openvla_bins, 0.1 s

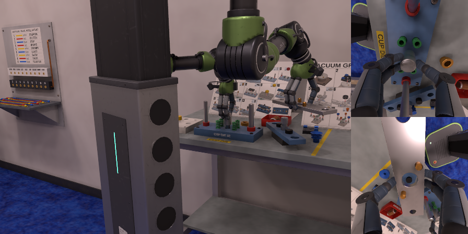R 425 -44 1093, 3 97 23, -93 11 -35, 51, tips 0 -34 145, 12 34 147, -12 34 147. L 213 -10 1324, 5 97 23, 55 -22 80, 22, tips 0 19 144, 12 -20 146, -12 -19 146. Base. Camera 387, -5 -97 -23

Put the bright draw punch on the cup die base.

128 128 128 128 128 128 73 128 128 128 128 128 128 128 128 128 128 129 128 128 128 128 14 128 129 129 128 128 128 128 128 128 128 128 128
